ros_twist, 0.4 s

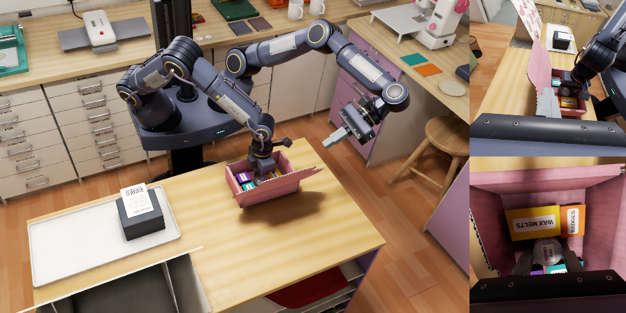R 460 94 19, 10 0 -99, 99 -3 10, 48. L 579 231 252, -8 -82 -57, -100 3 8, 0. Base. Camera 1211 -355 1051, -62 29 -73, 40 92 2

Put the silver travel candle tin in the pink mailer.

right_twist: {linear: {x: 0.002, y: 0.000, z: -0.001}, angular: {x: 0.00, y: 0.00, z: 0.00}}
right_gripper: {position: 0.061}
left_twist: {linear: {x: 0.000, y: 0.000, z: 0.000}, angular: {x: 0.00, y: 0.00, z: 0.00}}
left_gripper: {position: 0.000}
cmd_vel: {linear: {x: 0.000, y: 0.000}, angular: {z: 0.000}}
